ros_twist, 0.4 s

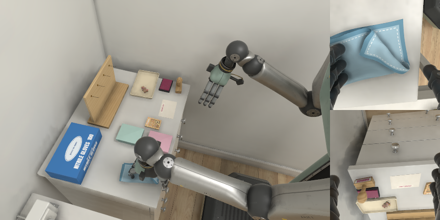R 419 -260 926, 25 0 -97, 0 100 0, 126, tips 0 -75 145, 23 74 147, 0 74 147, -23 74 147. L 563 145 820, -2 0 -100, -98 18 2, 108, tips 0 64 145, 23 -61 147, 0 -62 147, -23 -62 147. Camera 452 456 1714, 12 -57 -81, -97 -26 4

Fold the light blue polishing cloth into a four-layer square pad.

right_twist: {linear: {x: 0.000, y: 0.000, z: 0.000}, angular: {x: 0.00, y: 0.00, z: 0.00}}
right_gripper: {position: 0.126}
right_thumb: {thumb_x: 0.000, thumb_y: 0.000, thumb_z: 0.000}
right_index: {index_x: 0.000, index_y: 0.000, index_z: 0.000}
right_middle: {middle_x: 0.000, middle_y: 0.000, middle_z: 0.000}
right_ring: {ring_x: 0.000, ring_y: 0.000, ring_z: 0.000}
left_twist: {linear: {x: 0.011, y: 0.000, z: -0.003}, angular: {x: 0.00, y: 0.00, z: -0.23}}
left_gripper: {position: 0.107}
left_thumb: {thumb_x: 0.000, thumb_y: 0.000, thumb_z: 0.000}
left_index: {index_x: 0.000, index_y: 0.000, index_z: 0.000}
left_middle: {middle_x: 0.000, middle_y: 0.000, middle_z: 0.000}
left_ring: {ring_x: 0.000, ring_y: 0.000, ring_z: 0.000}
